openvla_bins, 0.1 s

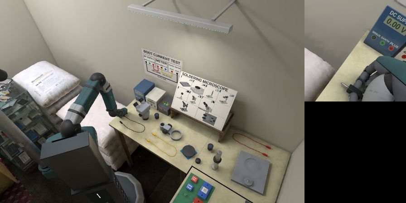R -258 130 1771, -7 59 80, 63 -60 49, 1, tips 18 34 106, 19 57 108, 7 44 70. Base. Camera 2156, -9 -69 -72

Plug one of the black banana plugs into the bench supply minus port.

128 128 128 128 128 128 1 128 128 128 128 128 128 128 128 127 128 128 128
